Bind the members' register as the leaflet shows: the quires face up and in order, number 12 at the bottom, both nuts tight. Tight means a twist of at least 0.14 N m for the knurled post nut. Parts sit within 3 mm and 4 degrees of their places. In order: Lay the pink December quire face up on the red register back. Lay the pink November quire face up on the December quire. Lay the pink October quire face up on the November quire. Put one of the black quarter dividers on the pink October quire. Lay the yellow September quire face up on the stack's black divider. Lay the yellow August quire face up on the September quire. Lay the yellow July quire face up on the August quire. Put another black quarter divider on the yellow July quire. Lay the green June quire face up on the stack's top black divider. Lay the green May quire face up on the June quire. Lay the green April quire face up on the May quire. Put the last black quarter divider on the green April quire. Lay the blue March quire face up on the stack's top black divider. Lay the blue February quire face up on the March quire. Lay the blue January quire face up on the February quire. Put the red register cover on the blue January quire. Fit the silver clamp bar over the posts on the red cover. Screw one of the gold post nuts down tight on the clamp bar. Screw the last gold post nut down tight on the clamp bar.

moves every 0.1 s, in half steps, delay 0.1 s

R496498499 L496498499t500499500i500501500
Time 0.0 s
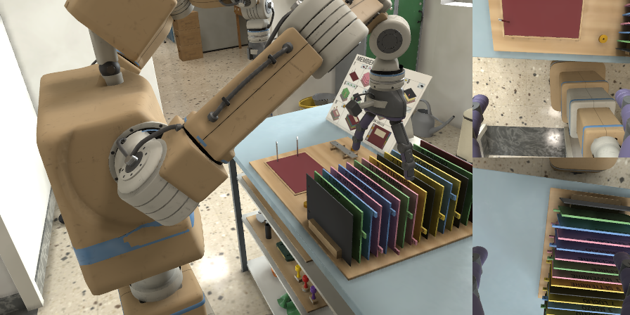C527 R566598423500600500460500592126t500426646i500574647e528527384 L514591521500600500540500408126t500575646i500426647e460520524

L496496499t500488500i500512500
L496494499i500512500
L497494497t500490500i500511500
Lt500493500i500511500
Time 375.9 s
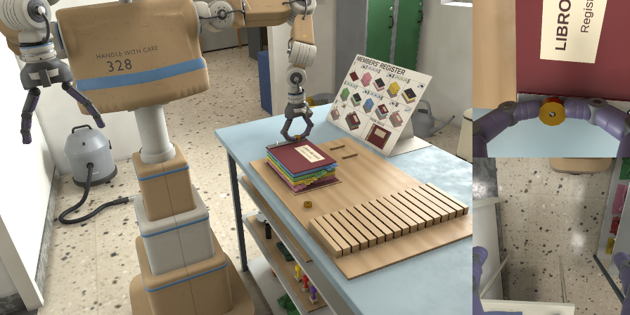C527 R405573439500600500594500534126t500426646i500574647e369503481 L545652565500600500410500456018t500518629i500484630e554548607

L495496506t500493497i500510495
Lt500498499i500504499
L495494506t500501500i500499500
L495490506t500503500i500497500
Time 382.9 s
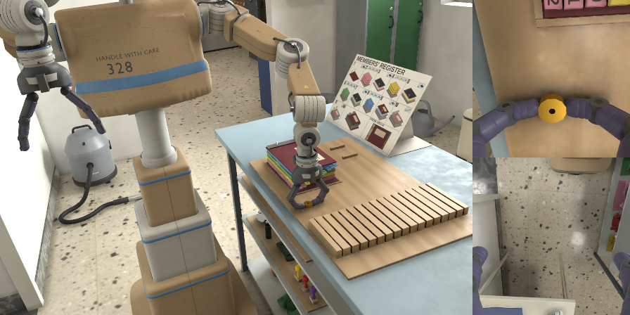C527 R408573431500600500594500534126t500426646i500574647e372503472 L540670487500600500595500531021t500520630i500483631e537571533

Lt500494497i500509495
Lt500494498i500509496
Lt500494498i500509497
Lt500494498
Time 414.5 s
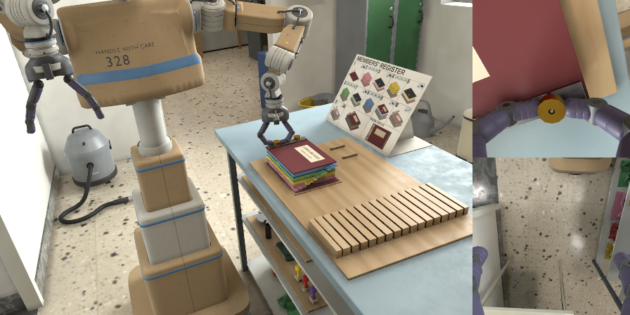C527 R400573454500600500594500534126t500426646i500574647e364503496 L525652559500600500400500506018t500518630i500483630e550557598

hold
hold
hold
L497496503500498500500t500496498i500508496
L497496503500492500500t500499500i500501500
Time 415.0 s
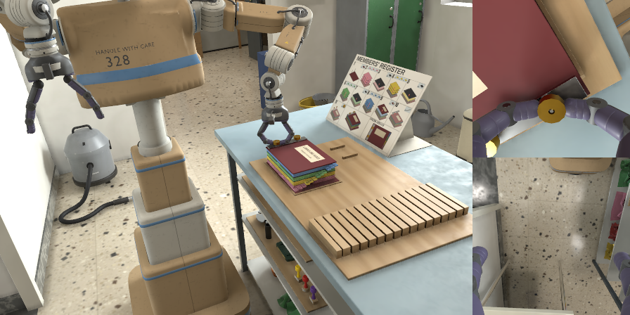C527 R400573454500600500594500534126t500426646i500574647e364503496 L525652559500600499402500520018t500518630i500483630e550557599

L496496502500470500500t500502500i500498500
L497496500500442500500t500504500i500496500
L499496501500416500500t500505500i500495499
L497496500500400500500t500505500i500496499e501496493
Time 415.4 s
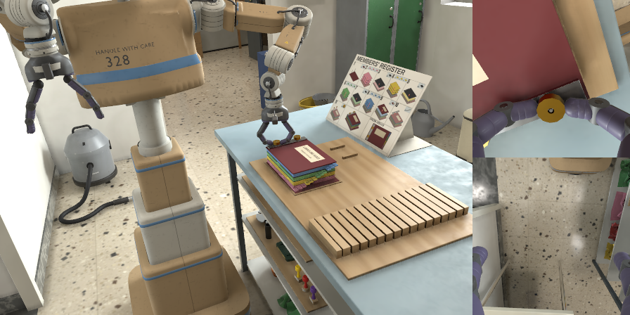C527 R400573454500600500594500534126t500426646i500574647e364503496 L525652559500600500400500497024t500521630i500480631e550557599

L497496500500392500500t500502500i500498500
L497496500500390500500
L499498501500390500500t500499500
L497498503500388500500
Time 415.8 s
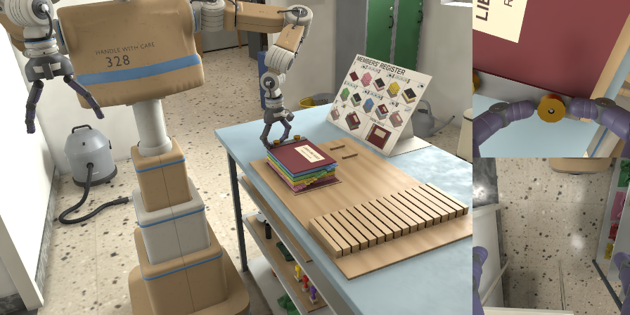C527 R400573454500600500594500534126t500426646i500574647e365503496 L525652559500600500429500430031t500525630i500477630e550557598

L497496500500390500500
L496496502500388500500
L496496502500392500500
L499498501500390500500
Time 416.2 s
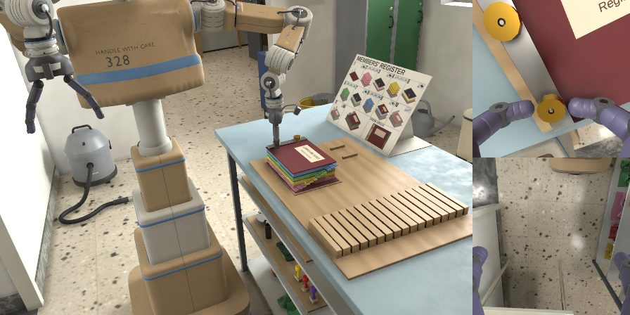C527 R400573454500600500594500534126t500426646i500574647e365503496 L525652559500600500503500400031t500524630i500477630e550558599

L499498501500388500500
L499496501500390500500
L497496500500388500500e500500494
L496498502500388500500
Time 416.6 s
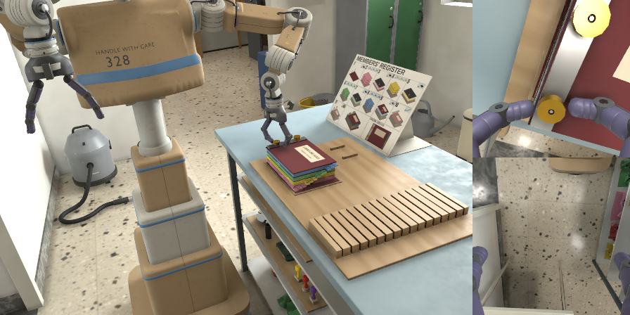C527 R400573454500600500594500534126t500426646i500574647e365503496 L525652559500600500573500432031t500524630i500477630e550559600

L496498502500388500500
L497496500500390500500
L499496501500388500500
L499496501500392500500
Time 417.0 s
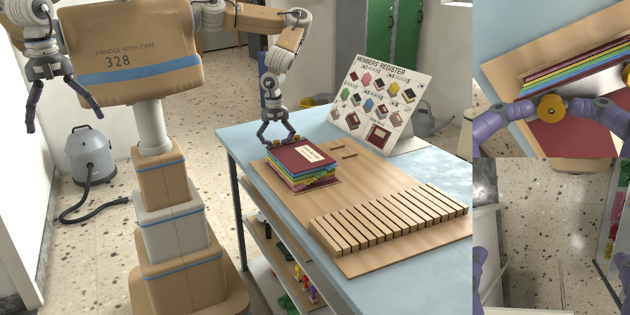C527 R400573454500600500594500534126t500426646i500574647e365503496 L525652559500600500600500507031t500524630i500477630e550559600

L497496503500404500500e500500497
L496498502500420500500
L497498500500454500500
hold
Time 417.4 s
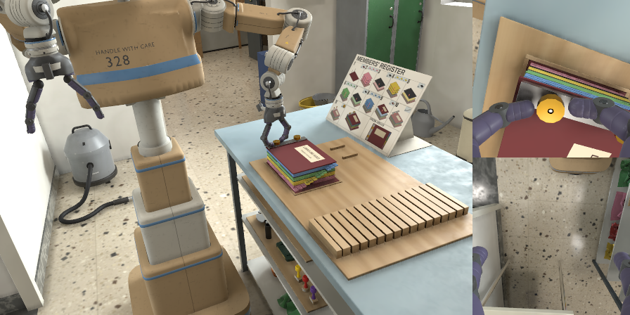C527 R400573454500600500594500534126t500426646i500574647e365503496 L525652559500600500569500573031t500524630i500477630e550559599

hold
L497496503500500500500
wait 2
Lt500495500i500505500
hold
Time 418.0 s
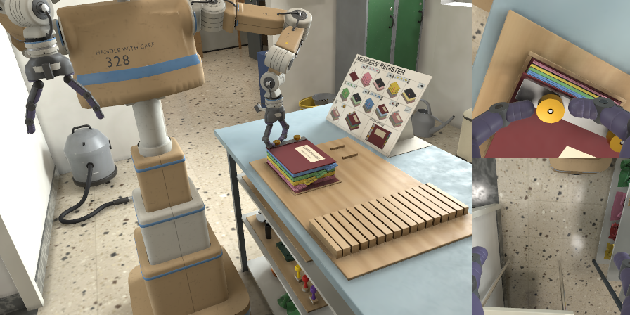C527 R400573454500600500594500534126t500426646i500574647e365503496 L525652559500600500566500575031t500524630i500477630e550559600

L497498500i500505500
L497498500500504500500t500501500i500499500
L497496500500516500500t500499499i500505498
L497496500499532499500t500495497i500511495
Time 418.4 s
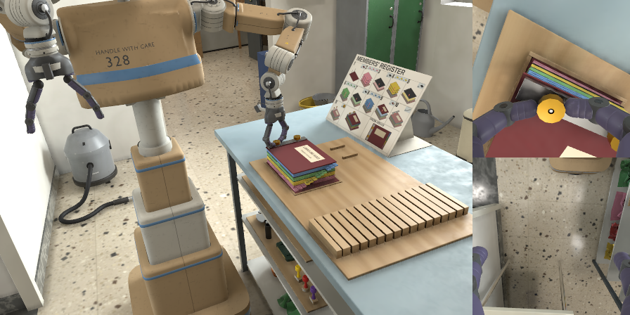C527 R400573454500600500594500534126t500426646i500574647e365503496 L525652559500600500567500574024t500520630i500480631e550559600

L497496500499566499500t500492495i500515492
L499496501500600500500i500513493
L499496501500616500500t500491496i500514493
L499496501500620500500e501492493
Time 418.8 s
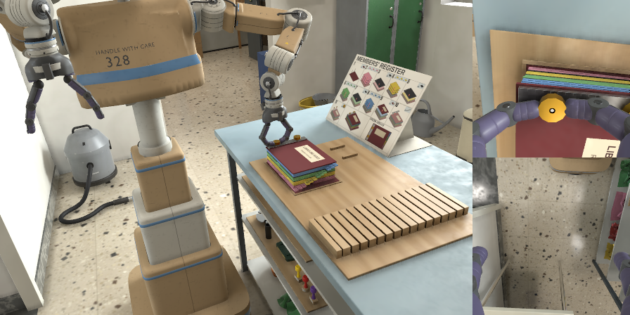C527 R400573454500600500594500534126t500426646i500574647e365503496 L525652559500600500593500536019t500519629i500483629e550559600

L499496501500622497500i500514494
L499496501499624499500
L499496501500622500500
L499496501500624500500
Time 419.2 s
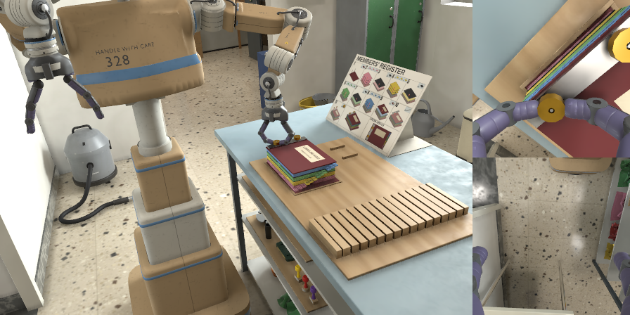C527 R400573454500600500594500534126t500426646i500574647e365503496 L525652559500600500587500451018t500518629i500483630e550558599

L499496501499622499500
L497496500499622499500
L497496500500622497500
L499496499501620499500e502492489
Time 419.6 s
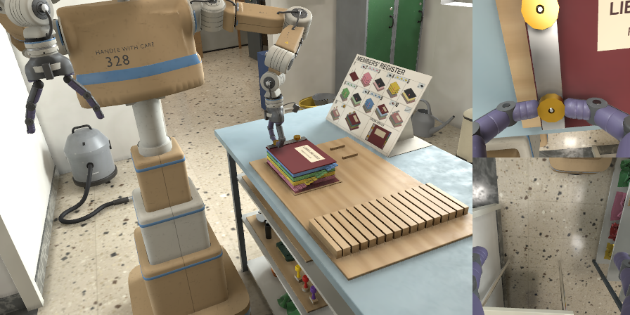C527 R400573454500600500594500534126t500426646i500574647e365503496 L525652559500600499516499401018t500518629i500483630e550558599

L499496499500622500500
L497496500500620500500
L496496502500606500500
L496496502500592500500
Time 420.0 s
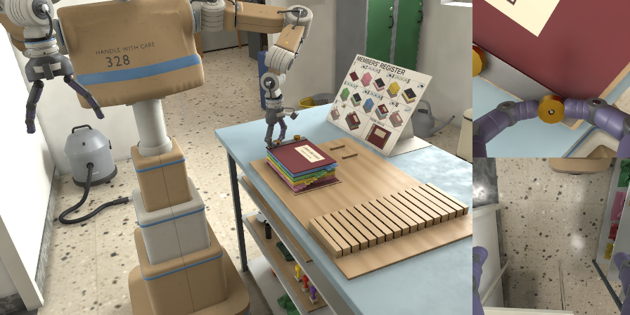C527 R400573454500600500594500534126t500426646i500574647e365503496 L525652559500600500435500424018t500518629i500483630e550557598

L497496500500574500500
L497496500500564500500
L496498504500554500500
L496498507500542500500
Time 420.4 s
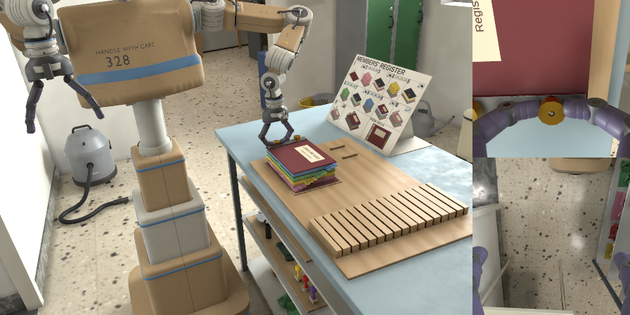C527 R400573454500600500594500534126t500426646i500574647e365503496 L525652558500600500404500471018t500518629i500484630e550557598

L495496509500526500500
hold
hold
L496498507
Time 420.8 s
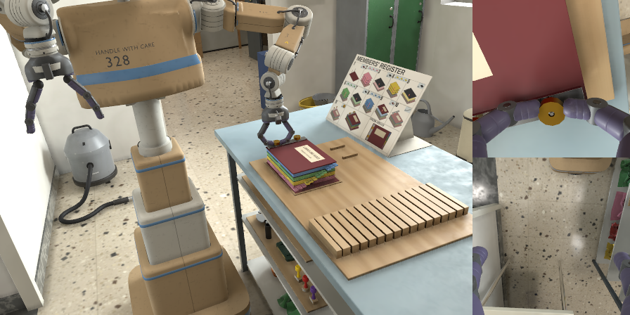C527 R400573454500600500594500534126t500426646i500574647e364503496 L525652558500600499400500491018t500518629i500484630e550557598

Lt500494497i500511494
Lt500498499i500504498
L496496507t500501500i500499500
L497494506t500503500i500497500
L497490506t500505501i500496500
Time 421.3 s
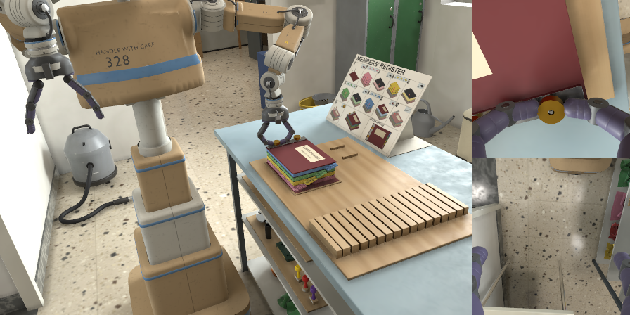C527 R400573454500600500594500534126t500426646i500574647e364503496 L525652559500600499400500492021t500519630i500482631e550557598

L497480503t500511501i500489499
L499468504t500508501i500491500
L506456517t500504500i500494500
L514450535
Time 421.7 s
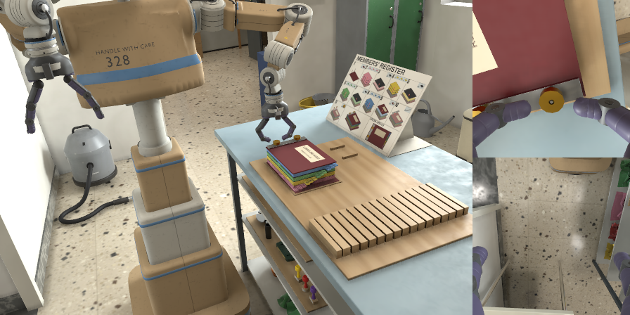C527 R400573454500600500594500534126t500426646i500574647e365503496 L525647559500600499400500492040t500529631i500473631e551555600

L527450559
L535456577
L538462582
L534468575
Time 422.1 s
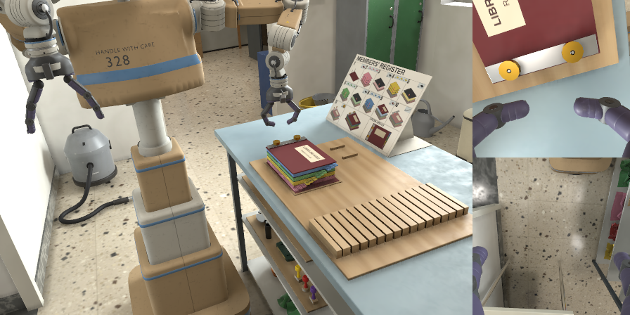C527 R400573454500600500594500534126t500426646i500574647e365503496 L533637574500600499400500491040t500529630i500472631e550546620

L527474561
L521480545
L509488525
hold
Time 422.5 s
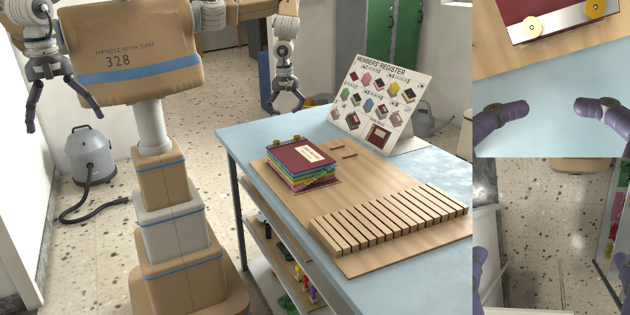C527 R400573454500600500594500534126t500426646i500574647e365504496 L537633584500600499400500491040t500529630i500472631e546542631

hold
hold
hold
hold
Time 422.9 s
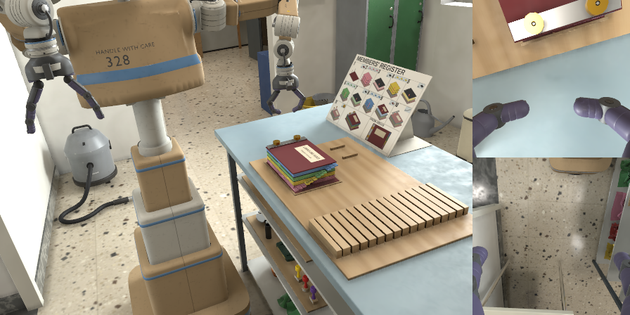C527 R400573454500600500594500534126t500426646i500574647e365504496 L538633584500600500400500491040t500529630i500472631e546541632

hold
hold
hold
hold
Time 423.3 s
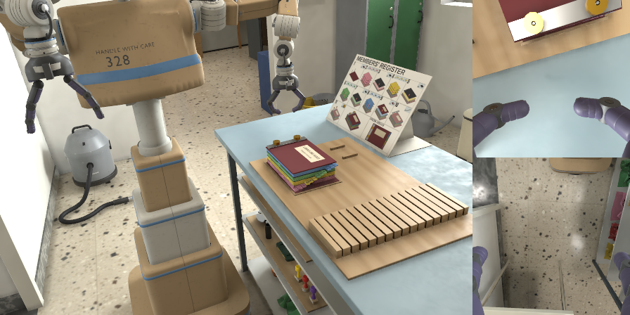C527 R400573454500600500594500534126t500426646i500574647e365503496 L538633584500600500400500491040t500529630i500472631e546541632

hold
hold
hold
hold
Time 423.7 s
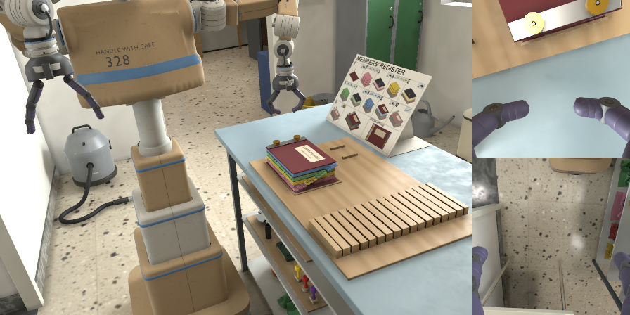C527 R400573454500600500594500534126t500426646i500574647e365503496 L538633584500600500400500491040t500529630i500472631e546541632

done
